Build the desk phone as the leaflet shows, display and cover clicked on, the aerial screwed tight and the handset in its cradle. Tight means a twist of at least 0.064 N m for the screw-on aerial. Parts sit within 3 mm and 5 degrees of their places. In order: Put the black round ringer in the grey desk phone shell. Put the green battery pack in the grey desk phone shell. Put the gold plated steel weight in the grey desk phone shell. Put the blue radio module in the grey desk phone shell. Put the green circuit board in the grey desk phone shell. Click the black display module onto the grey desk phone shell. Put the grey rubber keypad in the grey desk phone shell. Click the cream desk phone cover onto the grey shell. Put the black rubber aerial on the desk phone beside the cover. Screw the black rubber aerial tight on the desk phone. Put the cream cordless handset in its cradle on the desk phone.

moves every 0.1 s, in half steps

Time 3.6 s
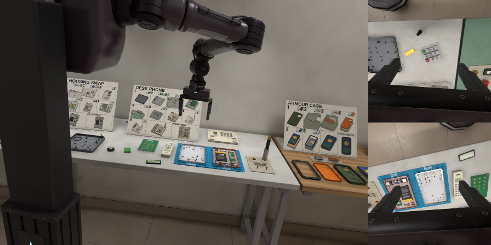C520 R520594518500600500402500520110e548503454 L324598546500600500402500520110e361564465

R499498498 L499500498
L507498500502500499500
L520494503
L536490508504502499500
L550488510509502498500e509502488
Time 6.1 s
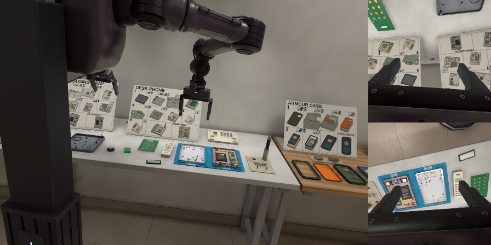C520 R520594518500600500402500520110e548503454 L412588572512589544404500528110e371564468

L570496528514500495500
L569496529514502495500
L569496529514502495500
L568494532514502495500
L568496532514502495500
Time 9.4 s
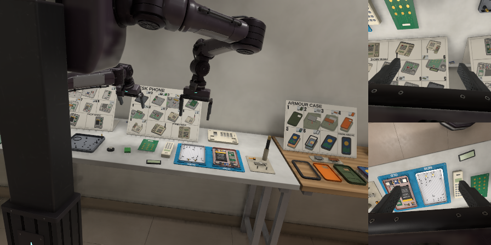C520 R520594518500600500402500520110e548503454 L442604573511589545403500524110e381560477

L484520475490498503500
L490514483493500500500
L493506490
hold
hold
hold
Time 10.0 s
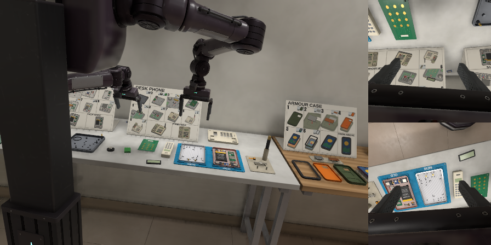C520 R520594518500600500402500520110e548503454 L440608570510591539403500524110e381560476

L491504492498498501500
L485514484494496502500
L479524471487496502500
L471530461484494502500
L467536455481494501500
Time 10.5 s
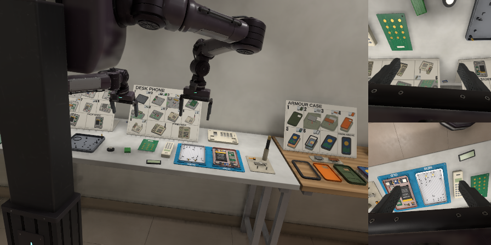C520 R520594518500600500402500520110e548503454 L435614563507595530402501520110e380561474

L463540453480494503500
L465540449478494504500
L465540449478492504500
L465540449478492504500
L463540450480492503500
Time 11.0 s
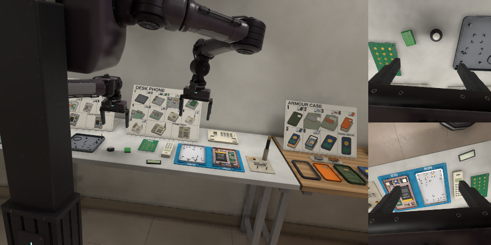C520 R520594518500600500402500520110e548503454 L425625550502599510401500513110e378563468

L468534457482494503500
L475526463484496502500
L484516475490498500500
L489510486494498502500
L494504492
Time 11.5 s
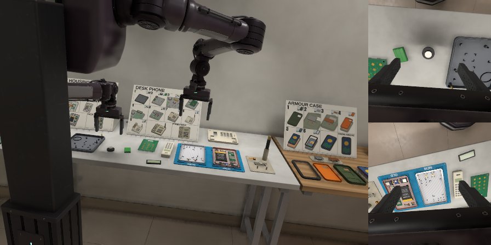C520 R520594518500600500402500520110e548503454 L420631543500600500400500510110e378563465

hold
hold
hold
L498504501500500500493
L500512503500500500477
L500520507
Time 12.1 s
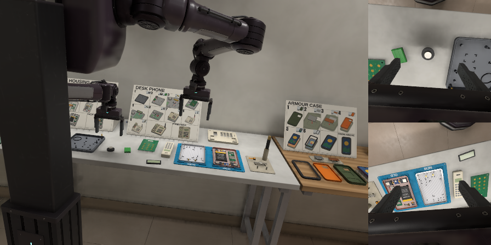C520 R520594518500600500402500520110e548503454 L420633543499600500400499510110e378563466

L502528509500500497460
L502536509502500499461
L500540507500500500460
L499540506500500500471e510496520
L500540503502500499477e503496518
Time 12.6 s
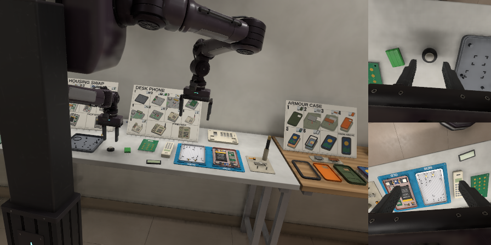C520 R520594518500600500402500520110e548503454 L421644546500600500400500510042e382562469

L497540500e505496516
L497538500500500500496e507494520
L498534497500500500500e504496519
L499526498e502496516
L497516500e502496513
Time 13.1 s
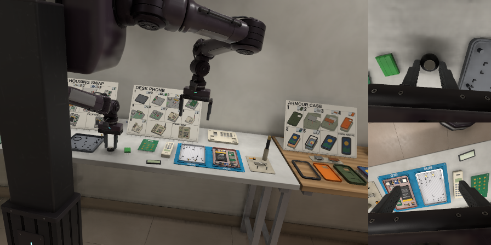C520 R520594518500600500402500520110e548503454 L421653546500600500400500510036e383561472

L497508500e504494512
hold
L498500497500500500497
L498500497500500500497
L498500497500500500497
hold
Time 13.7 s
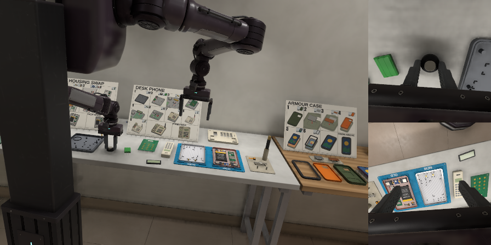C520 R520594518500600500402500520110e548503454 L421654546500600500400500510033e383561473

hold
hold
L496498498500500500495
L495498496
L496498498500500500495
hold
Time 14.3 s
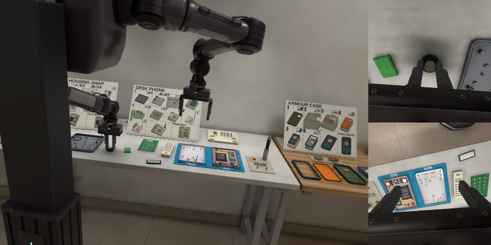C520 R520594518500600500402500520110e548503454 L421654546500600500400500510023e383561473

L499498498502500499495
hold
L496498498500500500500
hold
L499498498500500500495
hold
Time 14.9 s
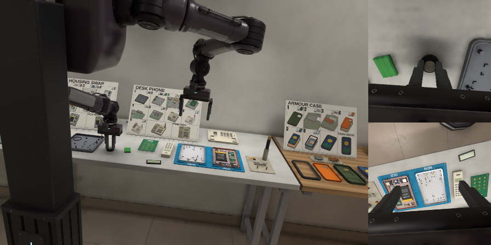C520 R520594518500600500402500520110e548503454 L421654546500600500400500510021e383561473

hold
hold
L496486498
L493472500
L490458503
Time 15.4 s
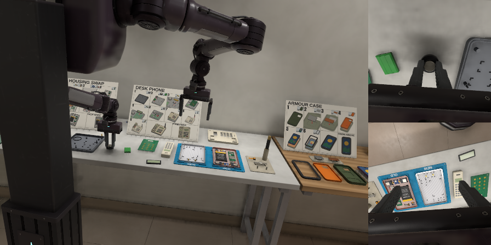C520 R520594518500600500402500520110e548503454 L420650546500600500400500509021e382561471

L485450504
L479462505
L471480511
L462490516
L454494519
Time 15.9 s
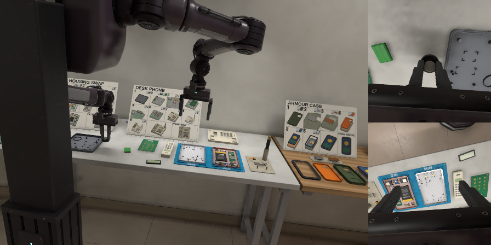C520 R520594518500600500402500520110e548503454 L413643550500600500400500510021e378563470

L445496523
L439494528
L433496530
L428498531
L427498532
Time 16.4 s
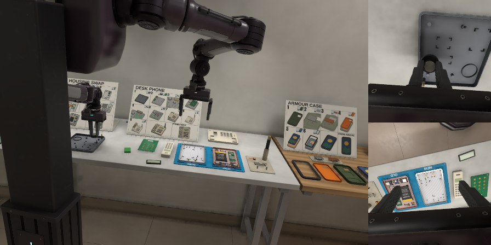C520 R520594518500600500402500520110e548503454 L396642558500600500400500510021e374562473

L428498531
L431498528
L433500524
L437504522
L443510520
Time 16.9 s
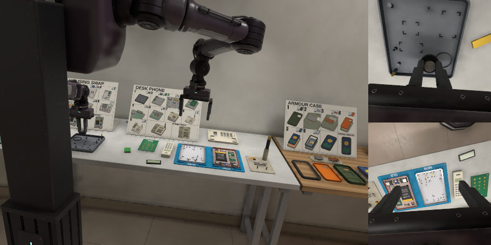C520 R520594518500600500402500520110e548503453 L378643566500600500400500510021e370561479

L452518516
L464522512
L476518508
L482510503
L490504500
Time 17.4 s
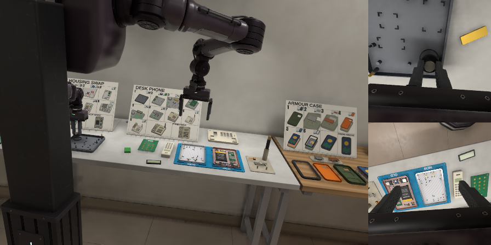C520 R520594518500600500402500520110e548503453 L371648569500600500400500510021e367559485

hold
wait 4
L500498497
hold
hold
hold
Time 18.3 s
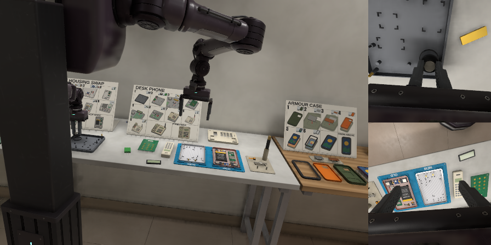C520 R520594518500600500402500520110e548503453 L371648569500600500400500510021e367559485

L499502498
L499506498
L499508498
L499510498
L499510498
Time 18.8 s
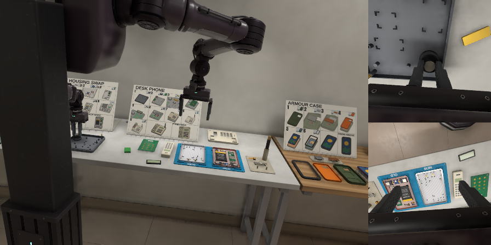C520 R520594518500600500402500520110e548503453 L371651569500600500400500510021e367558486

L499510498
L499508498
L499504496
L499502496
L499504496
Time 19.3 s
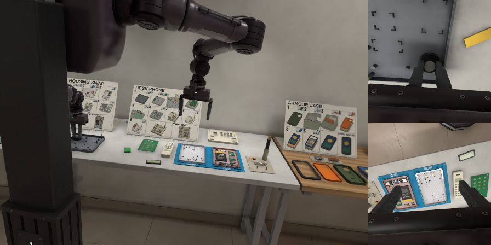C520 R520594518500600500402500520110e548503453 L371653569500600500400500510021e367557487

hold
L499502498
L499502498
L499502498
L498498497
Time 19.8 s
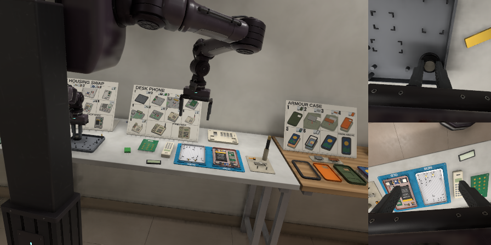C520 R520594518500600500402500520110e548503453 L371653569500600500400500510021e367557488

hold
hold
hold
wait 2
L500498497500500500515
L499498498500500500507
